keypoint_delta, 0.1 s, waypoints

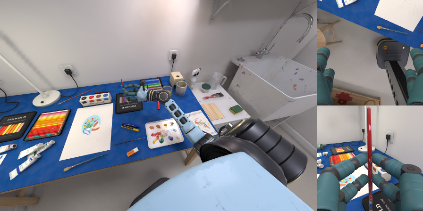R -184 396 454, -97 0 26, 26 -1 97, 3, tips 19 -10 131, 19 10 131, -19 10 131, -19 -10 131. L -503 209 78, 0 100 0, 83 0 56, 112, tips 19 66 131, 19 -66 131, -19 -66 131, -19 66 131. Base. Head -34 49. Camera 613, 0 75 66, 100 0 0

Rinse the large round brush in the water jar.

R559490538503500508501500500t500502498i500495498m500495498r500504498 L500500500500500501500500501 E501500
